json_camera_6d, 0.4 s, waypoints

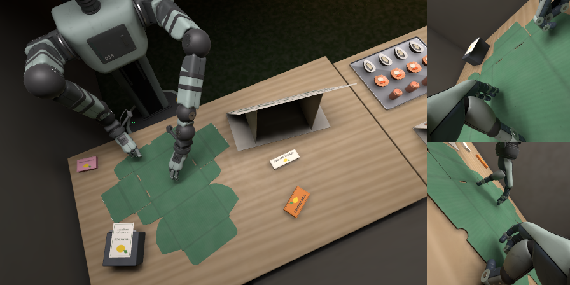R -328 42 1010, 18 49 85, 58 65 -50, 23, tips 13 14 91, 14 64 92, 5 37 62, -8 34 55. L -147 100 968, 6 36 93, 46 -84 29, 81, tips 12 11 103, 18 -88 105, 4 -90 105, -11 -90 102. Base. Camera 1732, -6 -36 -93
{"right": {"position": [-0.328, 0.042, 1.010], "rotation": [0.796, -0.582, 0.166, 0.577, 0.646, -0.500], "gripper": 0.023, "thumb": [0.013, 0.014, 0.091], "index": [0.014, 0.064, 0.092], "middle": [0.005, 0.037, 0.062], "ring": [-0.008, 0.034, 0.055]}, "left": {"position": [-0.147, 0.100, 0.968], "rotation": [-0.884, -0.414, 0.220, 0.464, -0.837, 0.291], "gripper": 0.081, "thumb": [0.012, 0.011, 0.103], "index": [0.018, -0.088, 0.105], "middle": [0.004, -0.090, 0.105], "ring": [-0.011, -0.090, 0.102]}, "base": [0.000, 0.000, 0.000]}

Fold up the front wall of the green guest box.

{"right": {"position": [-0.333, 0.048, 1.016], "rotation": [0.798, -0.579, 0.165, 0.573, 0.646, -0.504], "gripper": 0.024, "thumb": [0.014, 0.014, 0.091], "index": [0.013, 0.064, 0.092], "middle": [0.005, 0.036, 0.063], "ring": [-0.008, 0.034, 0.056]}, "left": {"position": [-0.152, 0.105, 0.970], "rotation": [-0.835, -0.493, 0.245, 0.547, -0.794, 0.267], "gripper": 0.081, "thumb": [0.012, 0.011, 0.104], "index": [0.018, -0.090, 0.105], "middle": [0.004, -0.090, 0.105], "ring": [-0.011, -0.090, 0.102]}, "base": [0.000, 0.000, 0.000]}
